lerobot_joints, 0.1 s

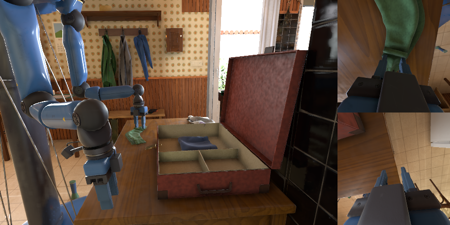R joints 41 3 96 3 -95 -37, 382 -461 59, 9 -1 -100, -5 -100 0, 40. L joints 3 -7 100 0 -93 -114, 395 233 26, 0 0 -100, -94 35 0, 36. Torso joints 706. Base. Camera 518 -887 388, 5 97 -24, 100 -6 -2
{"right_j1.pos": 41.0, "right_j2.pos": 2.5, "right_j3.pos": 96.4, "right_j4.pos": 3.2, "right_j5.pos": -94.7, "right_j6.pos": -37.5, "right_grip.pos": 43, "left_j1.pos": 3.1, "left_j2.pos": -6.6, "left_j3.pos": 100.3, "left_j4.pos": 0.0, "left_j5.pos": -93.5, "left_j6.pos": -113.7, "left_grip.pos": 38, "t1.pos": 705.9, "forward.pos": 0.0, "left.pos": 0.0, "turn_left.pos": 0.0}

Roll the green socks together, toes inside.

{"right_j1.pos": 41.0, "right_j2.pos": 2.5, "right_j3.pos": 96.4, "right_j4.pos": 3.2, "right_j5.pos": -94.7, "right_j6.pos": -37.5, "right_grip.pos": 43, "left_j1.pos": 2.8, "left_j2.pos": -6.7, "left_j3.pos": 101.5, "left_j4.pos": -0.1, "left_j5.pos": -94.4, "left_j6.pos": -104.8, "left_grip.pos": 36, "t1.pos": 705.9, "forward.pos": 0.0, "left.pos": 0.1, "turn_left.pos": 0.0}
